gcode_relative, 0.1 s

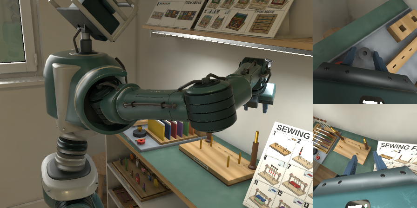R 520 -237 326, 54 46 -71, 65 -76 1, 47. L 383 581 23, 44 47 -76, 73 -69 -1, 50. Base. Camera -128 -950 615, 37 88 -30, 92 -38 2

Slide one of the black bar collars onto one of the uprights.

T2 G91 G1 X0.0 Y0.0 Z0.0 A0.0 B0.0 C0.0 S10.1
